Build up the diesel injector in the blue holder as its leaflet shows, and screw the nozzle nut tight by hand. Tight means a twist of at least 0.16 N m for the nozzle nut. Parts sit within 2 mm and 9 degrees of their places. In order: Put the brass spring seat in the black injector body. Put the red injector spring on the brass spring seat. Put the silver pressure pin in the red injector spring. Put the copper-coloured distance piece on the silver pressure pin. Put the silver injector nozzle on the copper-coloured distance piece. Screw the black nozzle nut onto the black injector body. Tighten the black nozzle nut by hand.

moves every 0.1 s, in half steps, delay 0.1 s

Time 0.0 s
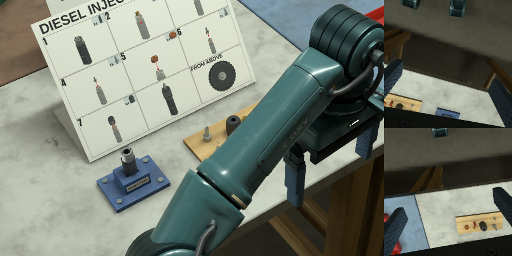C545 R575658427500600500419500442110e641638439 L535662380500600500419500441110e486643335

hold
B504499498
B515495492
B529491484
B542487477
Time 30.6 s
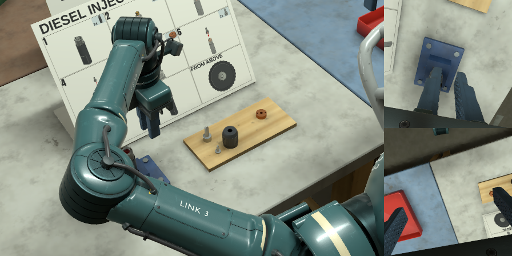C545 R578658469500600500411500454110e644638472 L471714456499600500559500419018e461659382

L571510527500488498500e520486539
L571512527500488500500e522486539
L569514525500488500500e524486541
L565520523500488500500
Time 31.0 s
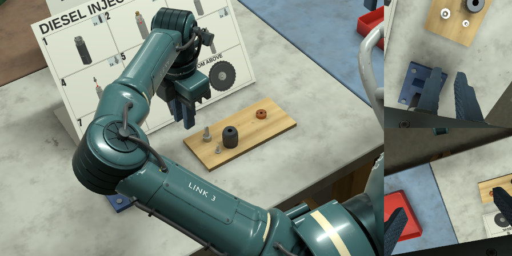C545 R578658469500600500411500454110e644638472 L487716462500600500566500425018e466656391

L553536520502490500500
L539552515502494500500
L520554507500496498500
L506548502
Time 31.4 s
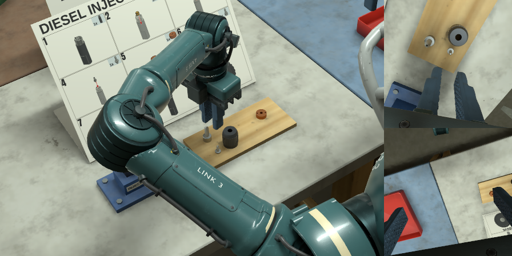C545 R578658469500600500411500454110e644638472 L499724467499600500571500430018e470656399

L500536498
L498526498
hold
L500504500
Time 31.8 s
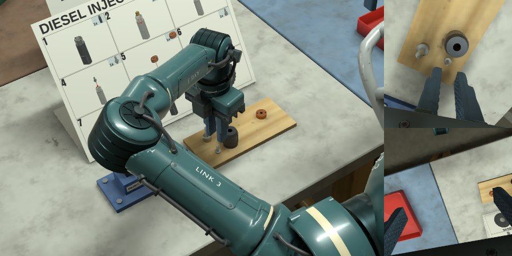C545 R578658469500600500411500454110e644638472 L500732467500600500572500431018e469659401

hold
hold
L500502500500500500496
L500504502
L500508502
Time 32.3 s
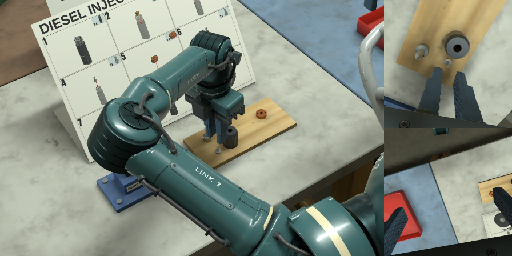C545 R578658469500600500411500454110e644638472 L500733467500600500572500431014e468659401

L500512500
L500518500
L500520500
L500520500e504500506
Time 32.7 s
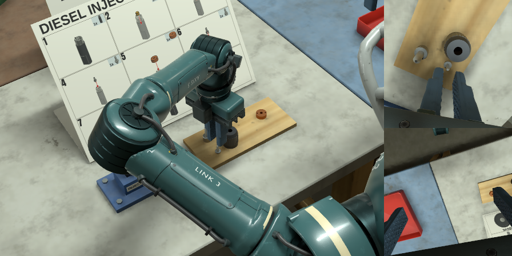C545 R578658469500600500411500454110e644638472 L500736467500600500572500431014e468661402

L500520500e504500506
L502514500e500504504
L500514500
L500510502
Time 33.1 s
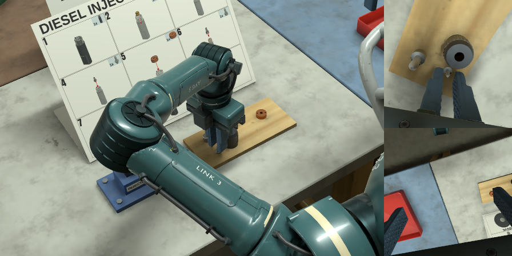C545 R578658469500600500411500454110e644638472 L500740467500600500572500430014e469661403

L500506502
hold
L500502500
hold
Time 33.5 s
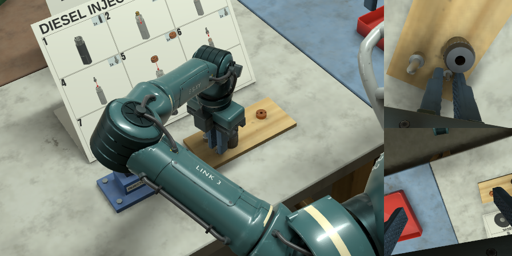C545 R578658469500600500411500454110e644638472 L500741467500600500572500431014e469662404

hold
L500500500500500500496
hold
L500500500500500500497
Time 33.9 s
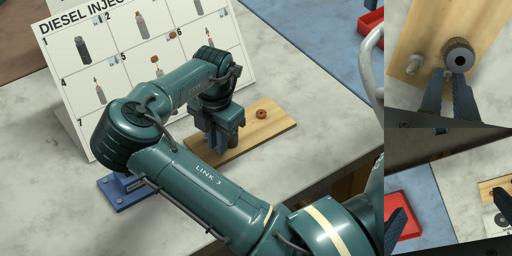C545 R578658469500600500411500454110e644638472 L500742467500600500572500431010e469662404

hold
L500500500500500500497
hold
hold
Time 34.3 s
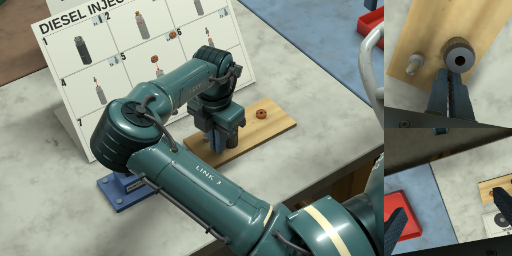C545 R578658469500600500411500454110e644638472 L500742467500600500572500431004e469662404

L500500500500500500506
hold
hold
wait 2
L500496500
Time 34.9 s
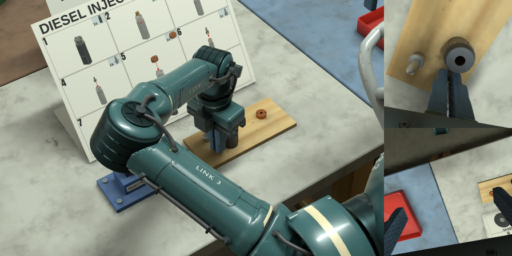C545 R578658469500600500411500454110e644638472 L500742467500600500572500431004e469662404

L500492500
L500488500
L500486500
L500484500
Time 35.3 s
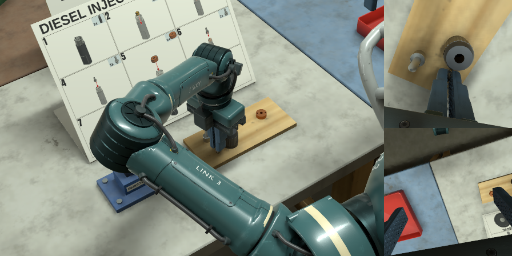C545 R578658469500600500411500454110e644638472 L500739467500600500572500431004e469661403

L500478500
L500468500
L500456500
L500442500
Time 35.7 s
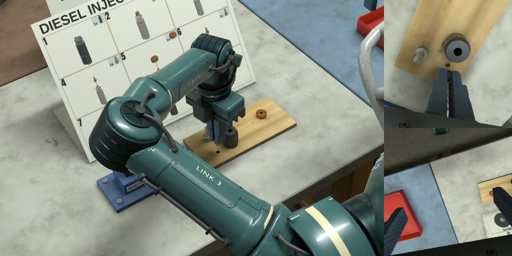C545 R578658469500600500411500454110e644638472 L500732467500600500572500431004e469659401

L498434498500502500500
L484434493500504500500
L467444487500506500500e497482470
L453458480500508500500
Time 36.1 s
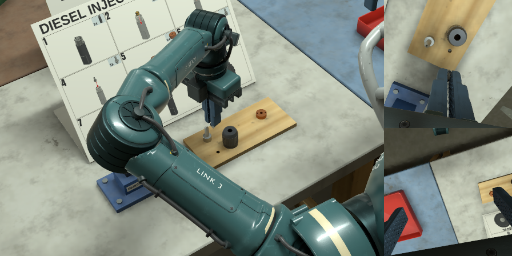C545 R578658469500600500411500454110e644638472 L497719466500600500570500429004e469656398

L441472476498510502500
L435480477498510500500
L433482477500512500500
L435484475500512502500
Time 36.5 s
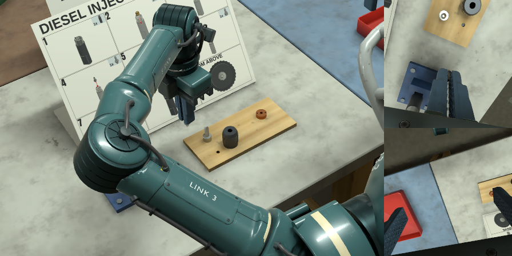C545 R578658469500600500411500454110e644638472 L484713461500600500565500424004e466655390

L435486475500512502500
L433486477500512500500e487508468
L433484479500510500500e491506472
L435486477500510500500e491508474
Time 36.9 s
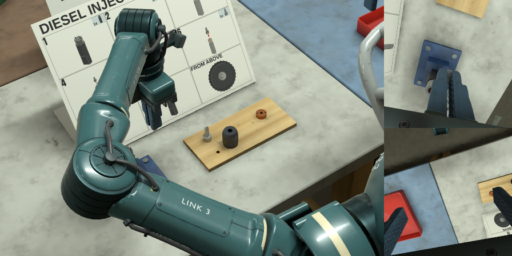C545 R578658469500600500411500454110e644638472 L469710455500600500557500418004e462658382

L439492476500510500500
L455508484500508502500
L474524491498506502500
L488528496
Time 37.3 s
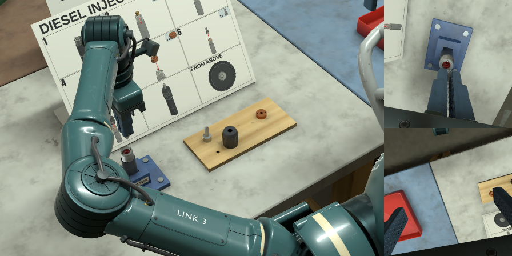C545 R578658469500600500411500454110e644638472 L458711451500600500551500414004e459661376

L496524500500500500500
L500516500
L500510500
hold
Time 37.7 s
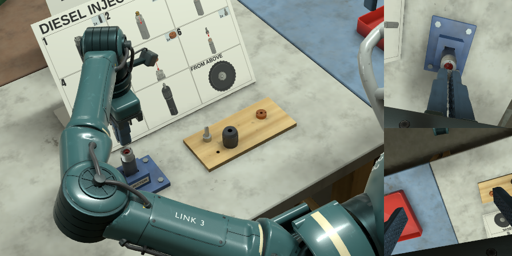C545 R578658469500600500411500454110e644638472 L457714451500600500551500414004e458663376

hold
hold
L502502500
L502504500
L500506498
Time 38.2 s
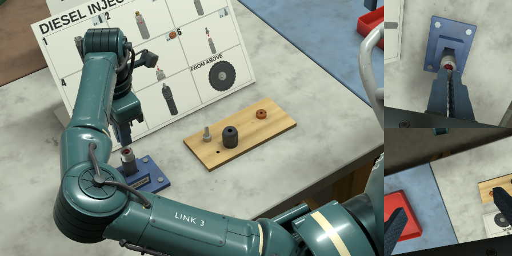C545 R578658469500600500411500454110e644638472 L457715451500600500551500414004e458663376

L500508498
L500510500
L500510500
L500508500
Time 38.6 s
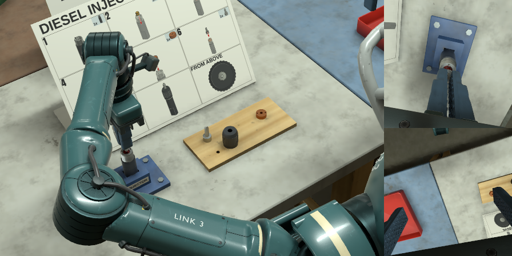C545 R578658469500600500411500454110e644638472 L457717451500600500551500414004e458664376

L500506500
L500506500
hold
L500502500
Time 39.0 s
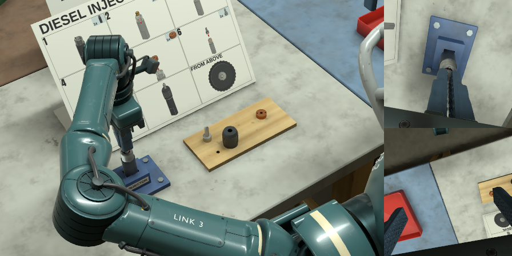C545 R578658469500600500411500454110e644638472 L457718451500600500551500414004e458664376

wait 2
L498502500
hold
L500504498
L500506498
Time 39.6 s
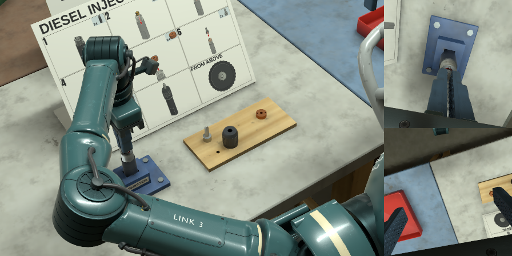C545 R578658469500600500411500454110e644638472 L457719451500600500551500414004e458665376

L500506500
hold
L500502500
hold
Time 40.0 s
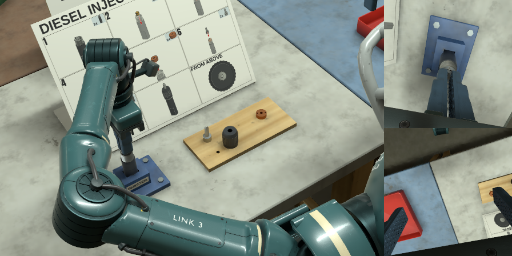C545 R578658469500600500411500454110e644638472 L457720451500600500551500414004e457665376

hold
hold
L500500500500500500515
L500500500500500500510
hold
